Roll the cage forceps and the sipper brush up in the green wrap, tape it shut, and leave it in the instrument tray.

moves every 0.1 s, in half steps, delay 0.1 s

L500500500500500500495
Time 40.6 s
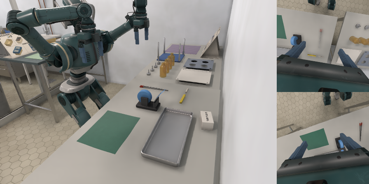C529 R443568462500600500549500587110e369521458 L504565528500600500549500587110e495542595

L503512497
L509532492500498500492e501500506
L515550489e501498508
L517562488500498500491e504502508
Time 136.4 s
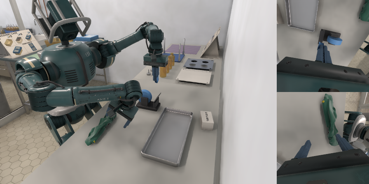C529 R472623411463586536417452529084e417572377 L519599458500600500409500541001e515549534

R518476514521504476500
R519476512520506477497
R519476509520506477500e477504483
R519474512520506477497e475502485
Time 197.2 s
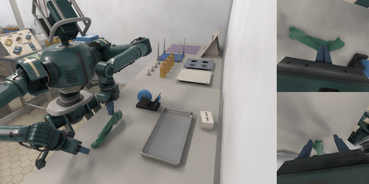C529 R436635380523582552409500541070e350590364 L464621420500600500540500591001e504561483

hold
hold
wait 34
R501496504501504499503
R501494510503508497497
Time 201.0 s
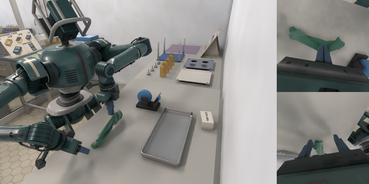C529 R436635380523582552409500541070e349590365 L464621420500600500540500591001e504561483

R501492513503512497500
R504490513504512496496
R505490514504514496500
R506492516505516493497
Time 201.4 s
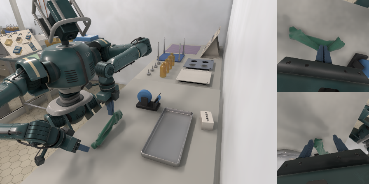C529 R437633383530580552413501549066e346589365 L464621420500600500540500591001e504561483

R505492517505518493500
R505492517505518493500
R506492519507518493500
R508492520507520493495
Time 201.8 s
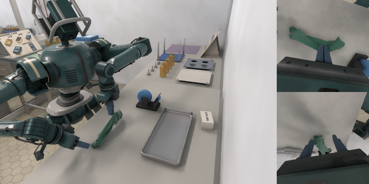C529 R438631386540577550419503559063e341588367 L464621420500600500540500591001e504561483

R506492522506522492500
R506492522506522492497
R506494522506520492500
R506496522507522493500
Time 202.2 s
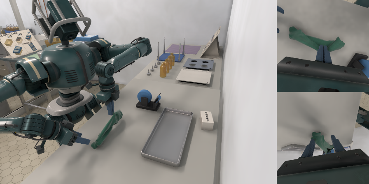C529 R440630391553572546431505572055e336586369 L464621420500600500540500591001e504561483

R506494522507522493500
R506494522508522490495
R506496522508522490500
R506498522506522492500
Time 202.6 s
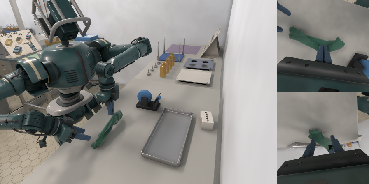C529 R441629395562567541442504581050e331584372 L464621420500600500540500591001e504561483

R506498519505520493500
R505498520506520492495
R503496519507520493500
R505496517506520495500
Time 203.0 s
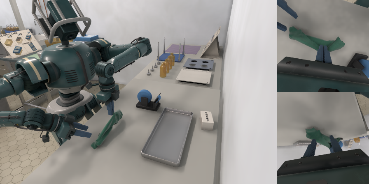C529 R442628399572561534455503589045e329583373 L464621420500600500540500591001e504561483

R505498514506518495500
R504500513505516493497
R502502511503514494500
R502502514503514494500
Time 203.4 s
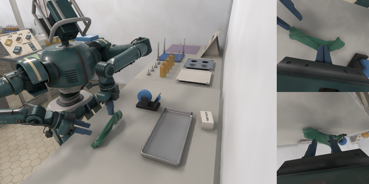C529 R443628402578557525468502595042e328582374 L464621420500600500540500591001e504561483

R504502513504512496500
R502500509504510496500
R501500504
R500500503501502499503
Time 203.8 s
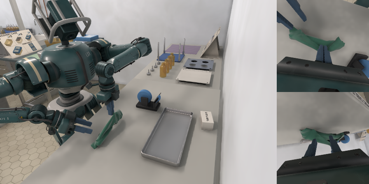C529 R443628404581554521475500597042e328583374 L464621420500600500540500591001e504561483

R501500501500500500500
R500500500500500500495
hold
hold
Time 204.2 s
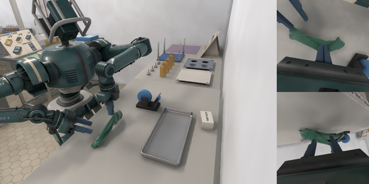C529 R443628404582554521475500597040e328583374 L464621420500600500540500591001e504561483

hold
hold
hold
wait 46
R501500499499496501500 L503504497503500506500
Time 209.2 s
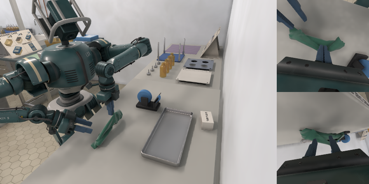C529 R443628404582554521475500597040e328583374 L464621420500600500540500591001e504561483

R500500497497494503500 L509506495504500510500
R502500496496492504500 L512508495505500512500
R500500494497490506503 L507508496506500513500
R500500494497488506500 L507508496506500513500
